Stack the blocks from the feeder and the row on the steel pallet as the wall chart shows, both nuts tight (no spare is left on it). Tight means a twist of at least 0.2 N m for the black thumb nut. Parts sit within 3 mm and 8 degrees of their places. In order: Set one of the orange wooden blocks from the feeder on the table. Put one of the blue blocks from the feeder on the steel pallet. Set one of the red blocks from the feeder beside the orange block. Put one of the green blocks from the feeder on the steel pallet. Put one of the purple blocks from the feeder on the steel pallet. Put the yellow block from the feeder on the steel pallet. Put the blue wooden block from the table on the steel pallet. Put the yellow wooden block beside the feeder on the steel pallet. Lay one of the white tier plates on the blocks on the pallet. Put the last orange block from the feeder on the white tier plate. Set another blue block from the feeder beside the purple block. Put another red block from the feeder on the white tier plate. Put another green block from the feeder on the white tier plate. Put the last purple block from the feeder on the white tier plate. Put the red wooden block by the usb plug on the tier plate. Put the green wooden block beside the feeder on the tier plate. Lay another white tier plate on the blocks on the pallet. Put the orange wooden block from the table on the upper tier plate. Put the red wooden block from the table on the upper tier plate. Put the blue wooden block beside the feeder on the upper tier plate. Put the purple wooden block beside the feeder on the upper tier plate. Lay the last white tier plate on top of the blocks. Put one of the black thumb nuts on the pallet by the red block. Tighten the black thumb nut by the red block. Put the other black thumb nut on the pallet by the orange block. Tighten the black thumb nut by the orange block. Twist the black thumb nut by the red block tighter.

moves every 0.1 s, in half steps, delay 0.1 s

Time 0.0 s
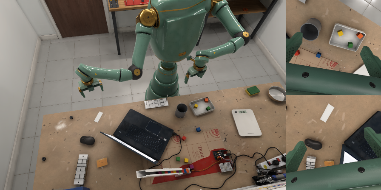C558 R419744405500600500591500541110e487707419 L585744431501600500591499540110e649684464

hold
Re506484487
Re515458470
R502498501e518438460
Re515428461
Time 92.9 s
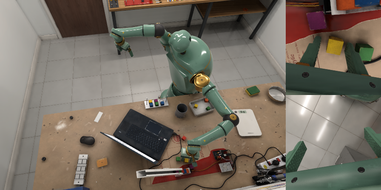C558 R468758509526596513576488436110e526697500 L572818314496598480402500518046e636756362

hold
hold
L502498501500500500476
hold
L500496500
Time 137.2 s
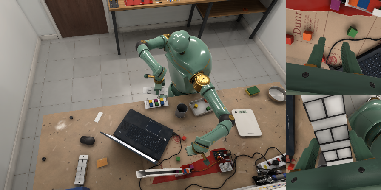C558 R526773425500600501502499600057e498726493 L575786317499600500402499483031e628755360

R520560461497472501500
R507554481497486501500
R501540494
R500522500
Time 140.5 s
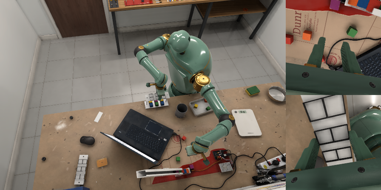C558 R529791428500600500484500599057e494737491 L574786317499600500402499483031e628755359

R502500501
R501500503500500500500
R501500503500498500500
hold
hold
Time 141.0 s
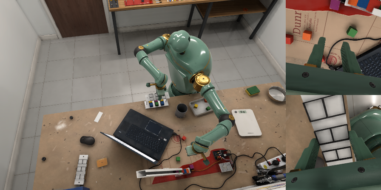C558 R529791428499600499484500599057e494737491 L574786317499600500402499483031e628755359

R501524503
R503546504
R503536504
R503528504
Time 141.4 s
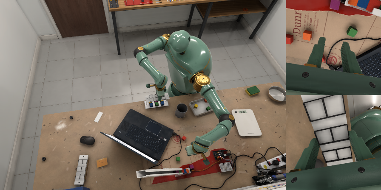C558 R529794428499600499484501599057e493739491 L574785317499600500402499483031e628755359

R503528504504498500500
hold
hold
R500520500
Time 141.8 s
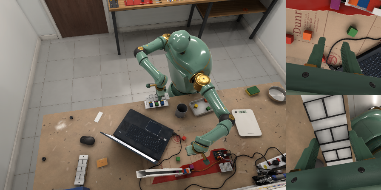C558 R529794428499600499484501599057e493739491 L575786317499600500402499483031e628755359

R497512496
R496510496
R497510496
R505500507e494512504
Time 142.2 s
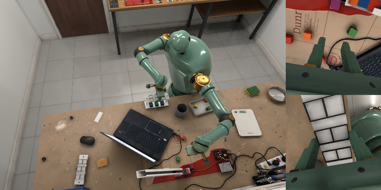C558 R528796427499600500484499599057e494740490 L575786317499600500402499483031e628755359

R511498514e492508507
R511498514
R511498510
R505498503
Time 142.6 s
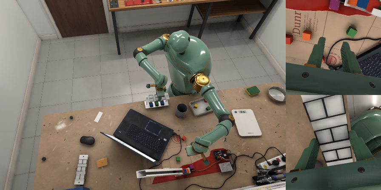C558 R529796428499600499484501599057e493741491 L574786317499600500402499483031e628755359

R502498496
hold
R500496500
hold
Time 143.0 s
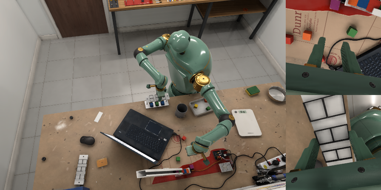C558 R529796428499600500483500599057e493741490 L574786317499600500402499483031e628755359

hold
R499520502
R501544503
R501556503
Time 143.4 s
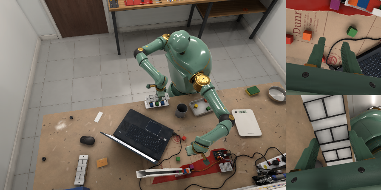C558 R529797428499600500483500599057e493742490 L575786317499600500402499483031e628755359

R499556502
R501544503
R501530503
R501514503
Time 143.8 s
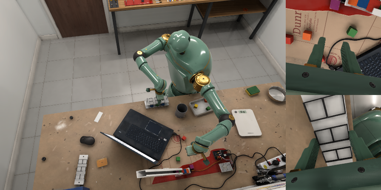C558 R529808428499600500484500599057e492749490 L574786317499600500402499483031e628755359

hold
hold
R502502501500500500515
R502502501500500500511
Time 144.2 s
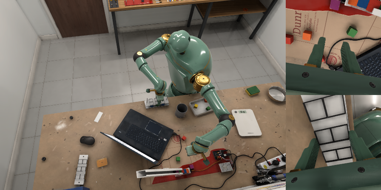C558 R529810428499600500484500599057e492750490 L574786317499600500402499483031e628755359

hold
hold
R501494503 L502500501502498501515
R500476504 L506504496508482502500
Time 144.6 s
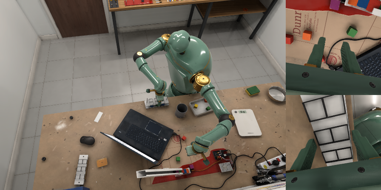C558 R529810428499600500484500599068e492750489 L574786317499600500402499483031e628755359

R496456512 L511508487514464503500
R485444535 L514512480519450507500
R469444563 L515516478523440512500
R460456585 L513518478524436514500
